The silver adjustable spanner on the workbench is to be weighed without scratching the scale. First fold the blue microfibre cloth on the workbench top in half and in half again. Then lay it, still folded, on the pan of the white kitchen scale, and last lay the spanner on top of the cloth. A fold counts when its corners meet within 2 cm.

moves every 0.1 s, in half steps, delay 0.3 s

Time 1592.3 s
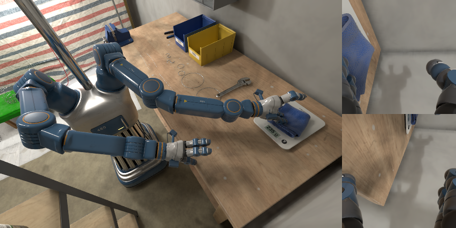C553 R504638306595532496532405499114t500429616i515571617m485570617e380595318 L592630344600507498507400500102t500549616i515424614m485424614e463618364

L501500503500538500500e516526522
L501500503501538498500e523510526
L503498504501538498500
L503498504500538500500e536490535
L502500505498538499500
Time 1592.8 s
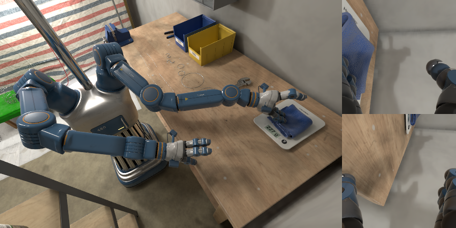C553 R504638306595532496532405499114t500429616i515571617m485570617e380595318 L592630345593508465507400498102t500549616i515424614m485425615e465625368

L503500504498538499500
L503500504500536500500
L503498504500534500500
L501500503500532500500
L500500504500526500500
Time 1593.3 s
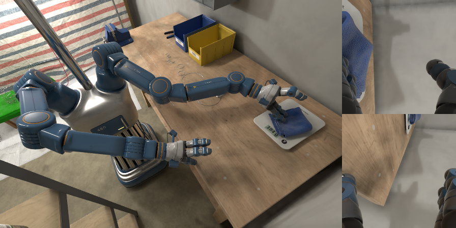C553 R504638306595532496532405499114t500429616i515571617m485570617e380595318 L593630345576507435506400496102t500549616i515424614m485425615e476623380

L500500504500518500500
hold
hold
hold
L499490502501502498500
